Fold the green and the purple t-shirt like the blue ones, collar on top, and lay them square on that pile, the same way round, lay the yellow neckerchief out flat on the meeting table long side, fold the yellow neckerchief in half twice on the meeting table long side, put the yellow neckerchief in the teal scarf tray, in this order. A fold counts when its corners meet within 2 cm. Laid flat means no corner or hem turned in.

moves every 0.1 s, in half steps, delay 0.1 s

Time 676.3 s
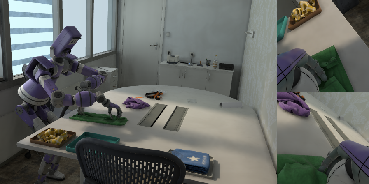C515 R464682754514599510582483555031t515524624i521570625m504570625r488570622e368641713 L395685776501599516507484599031t515476624i521431625m504430625r487430622e422629862

hold
R498494499 L499494502502496501500
R497486498498500503500 L499486504502492501500
R494478498497500505500 L500476507503488500500
R493474500497500505500 L502472511504484501500
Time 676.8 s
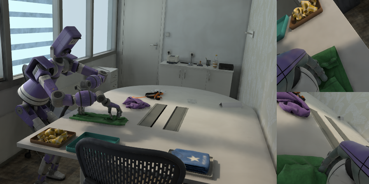C515 R464681754513599509582484555031t515524624i521570625m504570625r488570622e369640712 L395683776500599516504484599031t515476624i521431625m504430625r487430622e422629862

R493472500495500507500e507478490 L501472513504482501500
R493474500495500507500e507478490 L499474512506484499500
R493478500497500505500 L500476510503486500500
R496484499498500503500 L500480507503490500500
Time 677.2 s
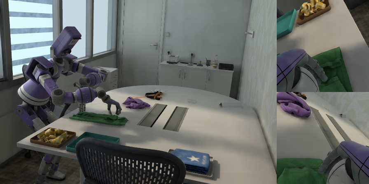C515 R462676754509599506583489555031t515524624i521570625m504570625r488570622e370636710 L395678778498598519493481598031t515476624i521431625m504430625r487430622e423626863

R498492499 L499490504503494500500
hold
R500500500
hold
